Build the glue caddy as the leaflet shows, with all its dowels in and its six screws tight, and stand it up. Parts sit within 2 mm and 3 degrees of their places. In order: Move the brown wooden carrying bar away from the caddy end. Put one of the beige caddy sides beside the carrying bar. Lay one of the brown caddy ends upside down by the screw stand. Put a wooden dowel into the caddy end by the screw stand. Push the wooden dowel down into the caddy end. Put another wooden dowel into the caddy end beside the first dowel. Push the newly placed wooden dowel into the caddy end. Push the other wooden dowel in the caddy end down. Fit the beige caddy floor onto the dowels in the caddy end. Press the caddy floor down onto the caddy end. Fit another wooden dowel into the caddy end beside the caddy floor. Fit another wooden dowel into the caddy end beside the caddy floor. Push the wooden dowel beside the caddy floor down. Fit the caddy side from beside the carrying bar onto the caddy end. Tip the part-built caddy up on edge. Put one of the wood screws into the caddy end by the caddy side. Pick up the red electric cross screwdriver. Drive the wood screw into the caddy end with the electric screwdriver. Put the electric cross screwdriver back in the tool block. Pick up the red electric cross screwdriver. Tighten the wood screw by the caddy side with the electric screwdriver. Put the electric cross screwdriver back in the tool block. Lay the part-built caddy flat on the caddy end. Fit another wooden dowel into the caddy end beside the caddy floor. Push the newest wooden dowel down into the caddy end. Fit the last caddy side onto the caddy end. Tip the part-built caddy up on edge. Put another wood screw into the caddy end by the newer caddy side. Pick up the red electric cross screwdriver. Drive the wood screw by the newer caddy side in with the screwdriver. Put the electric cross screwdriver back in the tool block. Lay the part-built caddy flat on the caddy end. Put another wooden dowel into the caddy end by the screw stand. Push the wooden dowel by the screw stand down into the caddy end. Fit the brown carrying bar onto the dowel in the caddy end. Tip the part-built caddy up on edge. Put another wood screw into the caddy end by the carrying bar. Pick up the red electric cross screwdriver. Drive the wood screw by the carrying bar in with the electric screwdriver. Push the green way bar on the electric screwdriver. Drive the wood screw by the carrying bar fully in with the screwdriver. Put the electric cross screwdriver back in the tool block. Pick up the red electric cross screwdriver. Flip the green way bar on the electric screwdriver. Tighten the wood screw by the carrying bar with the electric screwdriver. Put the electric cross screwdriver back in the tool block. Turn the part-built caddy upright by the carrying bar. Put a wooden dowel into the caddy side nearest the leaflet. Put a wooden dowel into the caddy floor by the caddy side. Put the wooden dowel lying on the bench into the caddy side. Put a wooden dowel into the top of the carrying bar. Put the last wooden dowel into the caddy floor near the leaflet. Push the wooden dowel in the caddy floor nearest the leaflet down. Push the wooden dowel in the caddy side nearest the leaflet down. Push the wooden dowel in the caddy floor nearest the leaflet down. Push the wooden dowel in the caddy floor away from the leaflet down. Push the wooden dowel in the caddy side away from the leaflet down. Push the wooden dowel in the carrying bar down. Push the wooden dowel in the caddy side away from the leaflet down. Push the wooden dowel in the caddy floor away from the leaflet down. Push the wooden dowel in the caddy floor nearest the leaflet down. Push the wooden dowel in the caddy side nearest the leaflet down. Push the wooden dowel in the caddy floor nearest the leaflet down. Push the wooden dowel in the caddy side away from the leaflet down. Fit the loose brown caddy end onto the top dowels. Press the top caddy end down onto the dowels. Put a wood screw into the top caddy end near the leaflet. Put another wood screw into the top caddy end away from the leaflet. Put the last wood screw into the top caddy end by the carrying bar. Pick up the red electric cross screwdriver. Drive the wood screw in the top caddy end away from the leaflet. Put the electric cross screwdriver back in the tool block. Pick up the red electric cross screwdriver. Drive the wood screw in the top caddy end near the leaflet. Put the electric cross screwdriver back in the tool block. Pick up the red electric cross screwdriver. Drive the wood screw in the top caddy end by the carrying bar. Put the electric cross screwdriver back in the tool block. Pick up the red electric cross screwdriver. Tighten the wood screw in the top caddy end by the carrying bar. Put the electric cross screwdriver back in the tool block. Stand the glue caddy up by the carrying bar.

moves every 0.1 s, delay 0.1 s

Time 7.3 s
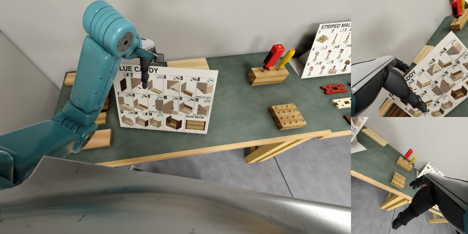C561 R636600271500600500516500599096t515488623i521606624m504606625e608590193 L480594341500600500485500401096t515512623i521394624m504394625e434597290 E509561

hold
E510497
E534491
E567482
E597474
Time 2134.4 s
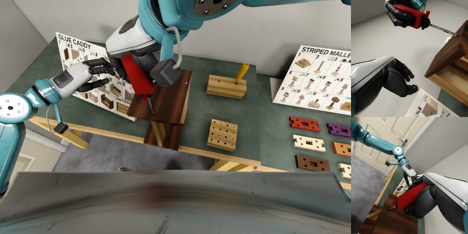C562 R480559301500600505410498544034t501523622i520569624m505576625e573519305 L446587330543565563438572468021t515471624i521436626m504435625e392593228 E500562

hold
hold
hold
hold
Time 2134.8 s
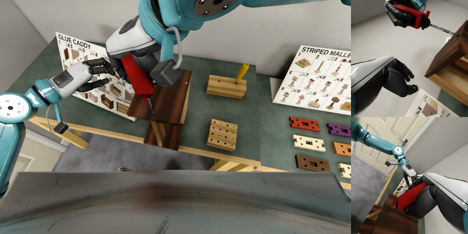C562 R480559301500600505410498544034t501523622i520569624m505576625e573519305 L446587330543565563438572468021t515471624i521436626m504435625e392593228 E500562

hold
hold
hold
R503509501
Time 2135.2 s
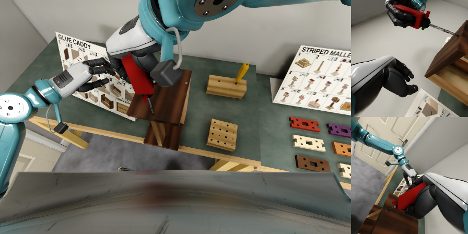C562 R480559301500600505410498544034t501523622i520569624m505576625e573519305 L446587330543565563438572468021t515471624i521436626m504435625e392593228 E500562

R504510502
R503511502
hold
R503512502
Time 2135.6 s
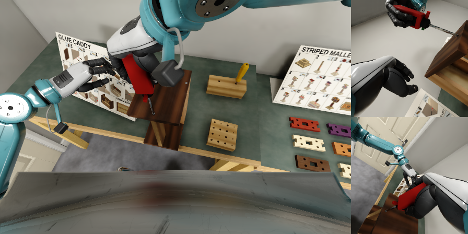C562 R480559301500600505410498544034t501523622i520569624m505576625e573519306 L446587330543565563438572468021t515471624i521436626m504435625e392593228 E500562

R503512502
R503512501
hold
hold
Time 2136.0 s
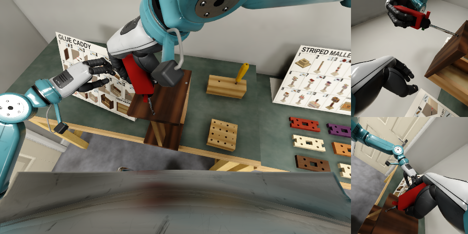C562 R480559301500600505410498544034t500523622i520568624m505576625e573519306 L446587330543565563438572468021t515471624i521436626m504435625e392593228 E500562

hold
hold
hold
hold
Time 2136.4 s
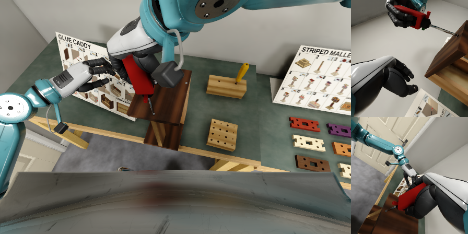C562 R480560301500600505410498544034t500523622i520568624m505576625e573519306 L446587330543565563438572468021t515471624i521436626m504435625e392593228 E500562

hold
hold
hold
hold
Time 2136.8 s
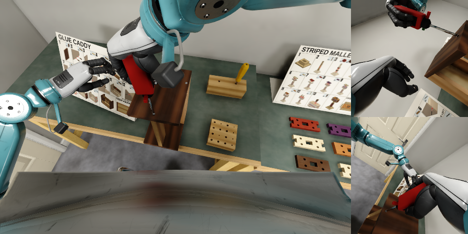C562 R480560301500600505410498544034t500523622i520568624m505576625e573519306 L446587330543565563438572468021t515471624i521436626m504435625e392593228 E500562

hold
hold
hold
hold
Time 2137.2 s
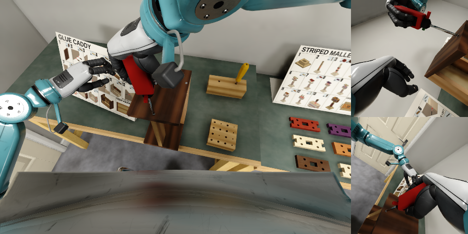C562 R480560301500600505410498544034t500523621i520568624m506576625e573519306 L446587330543565563438572468021t515471624i521436626m504435625e392593228 E500562

R503511501
R504511501
R504512501
hold
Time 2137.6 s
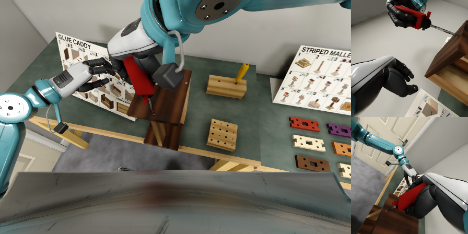C562 R480560301499600505410497544033t499523621i520568624m506576625e573520306 L446587330543565563438572468021t515471624i521436626m504435625e392593228 E500562

hold
hold
hold
hold
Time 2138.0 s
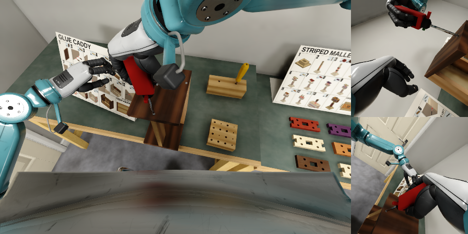C562 R480560301499600505410497544033t499523621i520568624m506576625e573520306 L446587330543565563438572468021t515471624i521436626m504435625e392593228 E500562

hold
hold
hold
hold
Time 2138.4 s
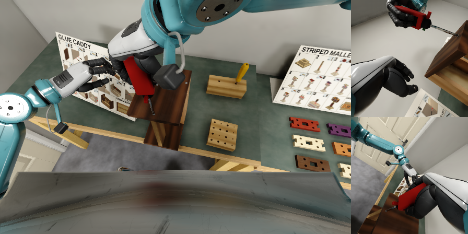C562 R480560301499600505410497544033t499523621i520568624m506576625e573520306 L446587330543565563438572468021t515471624i521436626m504435625e392593228 E500562

hold
hold
hold
hold
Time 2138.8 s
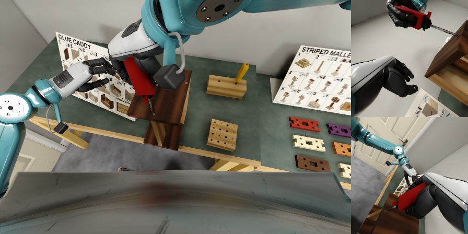C562 R480560301499600505410497544033t499523621i520568624m506576625e573520306 L446587330543565563438572468021t515471624i521436626m504435625e392593228 E500562

hold
R503511501
hold
R503512501
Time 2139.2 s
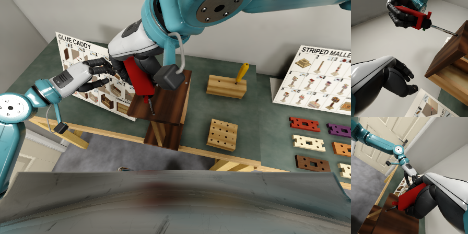C562 R480560301499600505410497544033t499523621i520568624m506576625e573520306 L446587330543565563438572468021t515471624i521436626m504435625e392593228 E500562

R503513501
hold
hold
hold
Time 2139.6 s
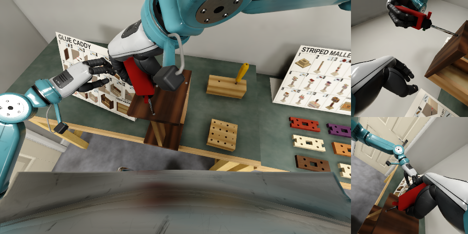C562 R480561301499600505410497544033t499523621i520568624m506576625e573520306 L446587330543565563438572468021t515471624i521436626m504435625e392593228 E500562

hold
hold
hold
R504512501
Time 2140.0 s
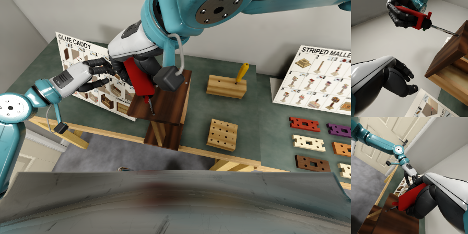C562 R480561301499600505410497543033t498524621i520568624m506576625e573520306 L446587330543565563438572468021t515471624i521436626m504435625e392593228 E500562

hold
hold
hold
R504513501
R504514502
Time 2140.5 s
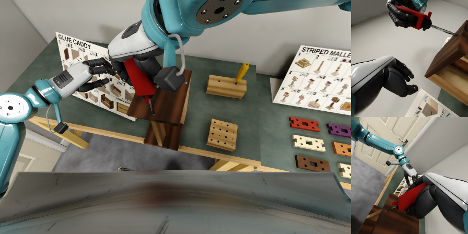C562 R480561301499600505410497543033t498524621i520568624m506576625e573520306 L446587330543565563438572468021t515471624i521436626m504435625e392593228 E500562

R504515502
hold
hold
hold
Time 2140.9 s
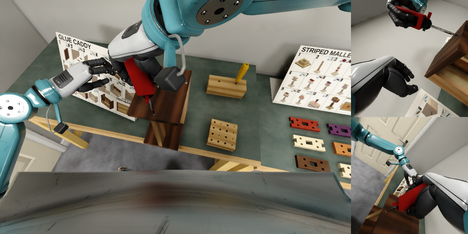C562 R480561301499600505410497543032t496524621i521567624m506576625e573520306 L446587330543565563438572468021t515471624i521436626m504435625e392593228 E500562

hold
hold
hold
hold
R505516501
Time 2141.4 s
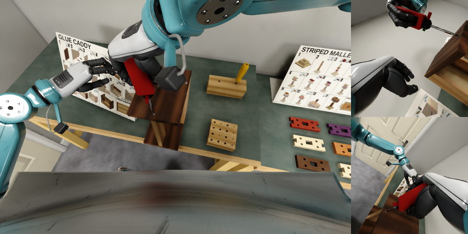C562 R480561301499600505410497543032t496524621i521567624m506576625e574520306 L446587330543565563438572468021t515471624i521436626m504435625e392593228 E500562

hold
R505517502
hold
R505518502
hold
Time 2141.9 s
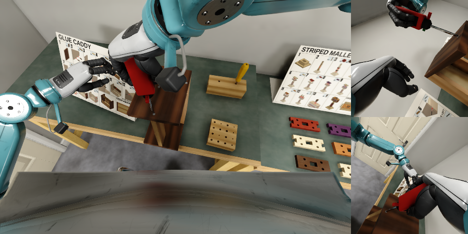C562 R480561301498600505410496543032t496524621i520567624m506576625e574520306 L446587330543565563438572468021t515471624i521436626m504435625e392593228 E500562

hold
hold
hold
hold
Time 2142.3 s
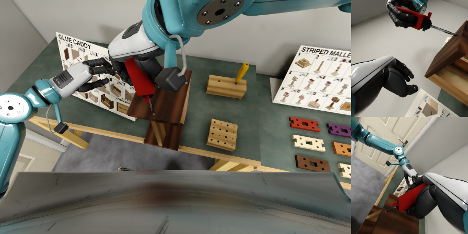C562 R480561301498600505410496543032t496524621i520567624m506576625e574520306 L446587330543565563438572468021t515471624i521436626m504435625e392593228 E500562

hold
R505519502
hold
R506520502
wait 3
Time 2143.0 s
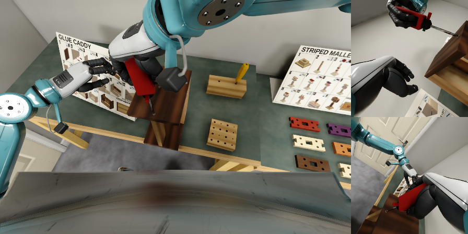C562 R480561301498600506410496543032t496524621i520567624m506576625e574521306 L446587330543565563438572468021t515471624i521436626m504435625e392593228 E500562

hold
hold
hold
hold
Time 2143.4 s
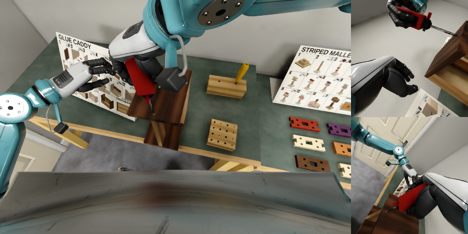C562 R480561301498600506410496543032t496524621i520567624m506576625e574521306 L446587330543565563438572468021t515471624i521436626m504435625e392593228 E500562

hold
hold
hold
hold
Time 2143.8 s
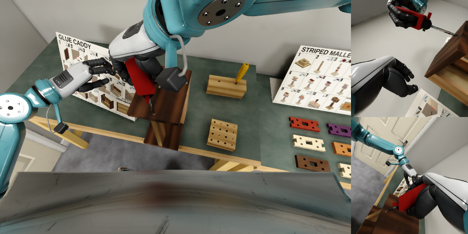C562 R480561301498600506410496543032t496524621i520567624m506576625e574521306 L446587330543565563438572468021t515471624i521436626m504435625e392593228 E500562

hold
hold
hold
hold
R506516502
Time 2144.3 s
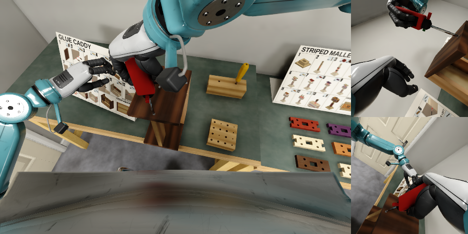C562 R480561301498600506410496543032t496524621i520567624m506576625e574521306 L446587330543565563438572468021t515471624i521436626m504435625e392593228 E500562

R506513502
R506511502
R505508501
R505505501
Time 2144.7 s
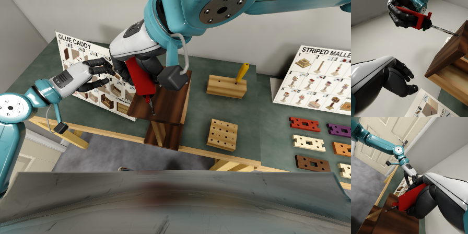C562 R481561301498600505410496543033t496524621i521567624m506576625e574520305 L446587330543565563438572468021t515471624i521436626m504435625e393593228 E500562

R504503501
Rt520544482
hold
hold
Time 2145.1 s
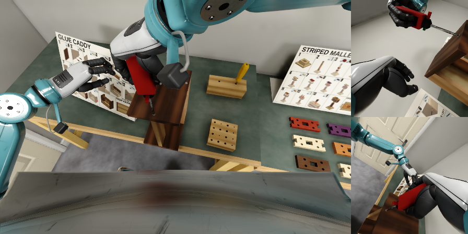C562 R481560301499600505410497544033t499523621i521568624m506576626e574520305 L446587329543565563438572468021t515471624i521436626m504435625e392593228 E500562

R503503500
R503501500
R502499500
R501498500t516545481
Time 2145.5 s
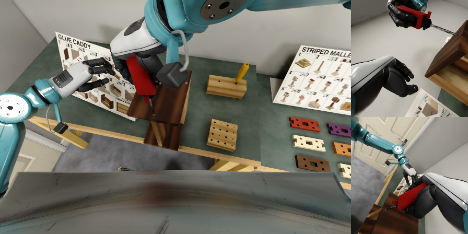C562 R481560301500600505411498545034t502523622i520569624m505575626e574520305 L446587329543565563438572468021t515471624i521436626m504435625e392593228 E500562

R501495499
R500490499t511546480m500482494
R500489500
R500490501
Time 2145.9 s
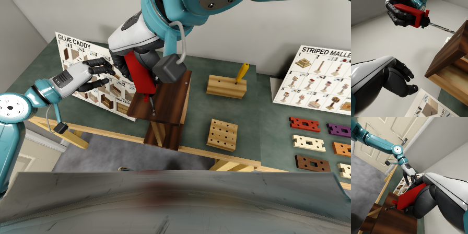C564 R486556302501600504411499545034t501523622i520569624m505575626e578516307 L451585330542565563438572468021t515471624i521436626m504435625e398592229 E500562

R500491501t512545481
R500492501
R500495500
R500497500
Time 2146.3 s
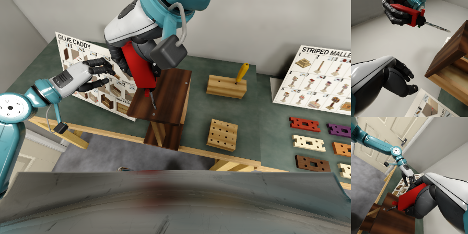C564 R486553302502600504411500545034t499523621i520568624m505575626e578515306 L451585331542565563438572468021t515471624i521436626m504435625e398592229 E500562

R500498500
Rt514545482
hold
hold
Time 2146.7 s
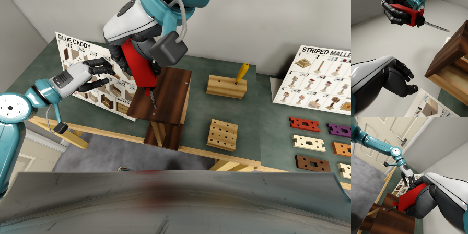C564 R486552302502600504411500545033t497523621i520568624m505575626e578514306 L451586331542565563438572468021t515471624i521436626m504435625e398592229 E500562

R505499505
R511498510500501500500
R518497516
R522497520500501501500
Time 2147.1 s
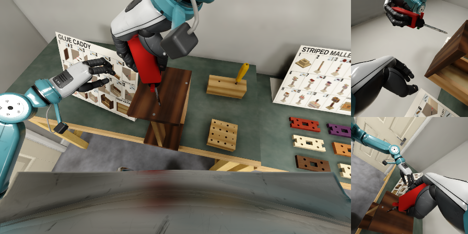C564 R491552306502600504411500545033t496523621i520567624m505575626e583516306 L451586331542565563438572468021t515471624i521436626m504435625e398592229 E500562

R523496523501502501500
R523496523501502500500
R523497523
R523498524500502500500t515544482m500481494
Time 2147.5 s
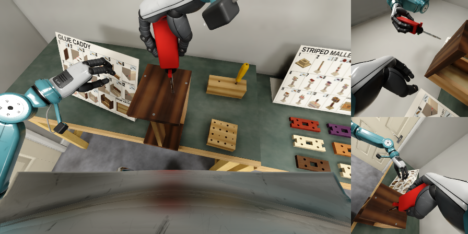C564 R500551316501600505412499547033t496523621i520567624m505575626e593519303 L451586331542565563438572468021t515471624i521436626m504435625e398592229 E500562

R523498524
R522497523501502500500
R521496524
R521496525500502500500
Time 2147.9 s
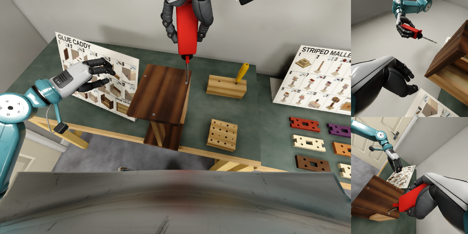C564 R509550325501600505413498550032t494523620i520566624m505575626e598521300 L451586331542565563438572468021t515471624i521436626m504435625e398592228 E500562

R522497525500502500500e512501493
R524498524e512500493
R524498522501502500500
R523498522
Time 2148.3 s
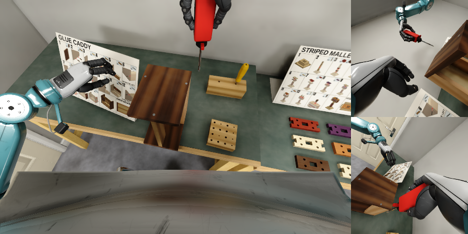C564 R520550337500600505415498552032t494524620i520566624m505575626e605523297 L451586331542565563438572468021t515471624i521436626m504435625e398592228 E500562

R521499522501502500500
R521503522
R519508520501502500500t518544483i501475490
R518513519500503500500
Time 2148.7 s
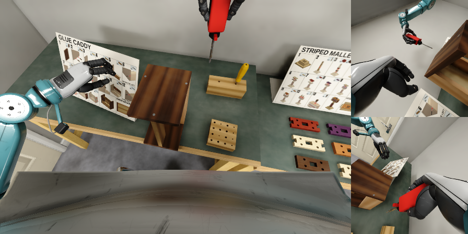C564 R529551347500600506416497554032t494524620i521566624m506575626e607525295 L451586331542565563438572468021t515471624i521436626m504435625e398592228 E500562

R517517518500503500500
R516520518501503500500t518544483i496479491
R516521518
R516522517501502500500
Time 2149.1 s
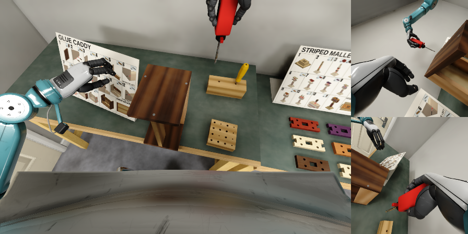C564 R536560355500600506418497557031t495523621i524564624m506575626e609530294 L451586331542565563438572468021t515471624i521436626m504435625e398592228 E500562

R516521518501503500500
R516521519501503500500t518544482i496478490
R515522519501503500500
R514523518501503500500
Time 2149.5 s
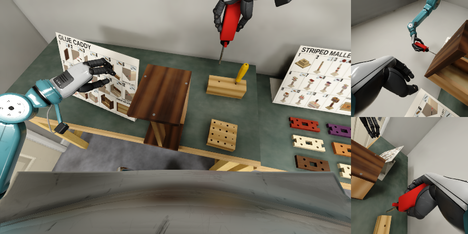C564 R542569362500600507420496560032t495523621i522565624m506575626e610534294 L451586331542565563438572468021t515471624i521436626m504435625e398592228 E500562

R514523517500503500500e499508501
R513523516500502501500e498508501
R513523515501502501500e498509501
R514524514501502500500
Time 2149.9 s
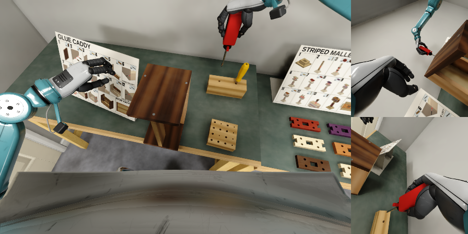C564 R549579370499600507423495563032t495523621i521566624m505575626e609538294 L451585331542565563438572468021t515471624i521436626m504435625e398592228 E500562

R513526512t520544483i499476490
R510526512501501500500
R510527512501502500500
R512528512
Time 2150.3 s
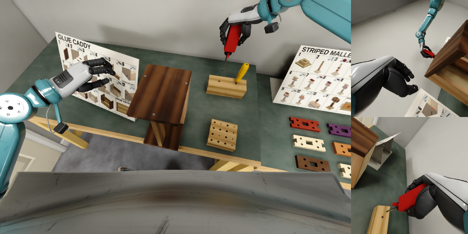C564 R554592375499600507424495565032t496523621i523566624m506575626e607544295 L451586331542565563438572467021t515471624i521436626m504435625e398592228 E500562

R511528511501501500500
R508527509501501500500
R504524505
R502520503
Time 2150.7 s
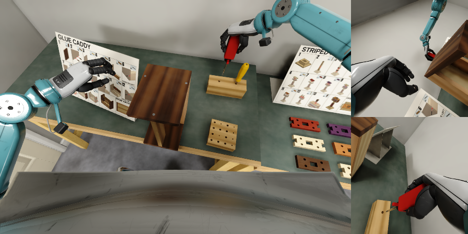C564 R558603379499600508425494566032t496523621i523566624m506575626e604549295 L451586331542565563438572467021t515471624i521436626m504435625e398592228 E500562

R500515502
R499509501
hold
R500500500
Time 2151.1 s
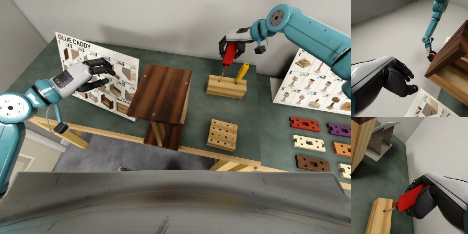C564 R558609380499600508425494566032t496523621i523566624m506575626e602553296 L451586331542565563438572467021t515471624i521436626m504435625e398592228 E500562

R500499500
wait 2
R498502499
R497505498
R497506498
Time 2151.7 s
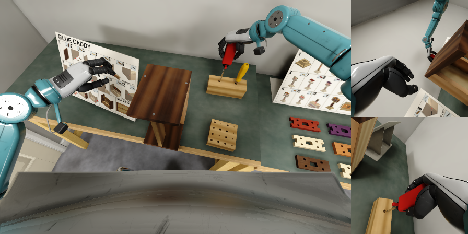C564 R557610379500600508425494566032t497523621i523566624m506575626e601553296 L451586331542565563438572468021t515471624i521436626m504435625e398592229 E500562

R497503499
hold
hold
hold
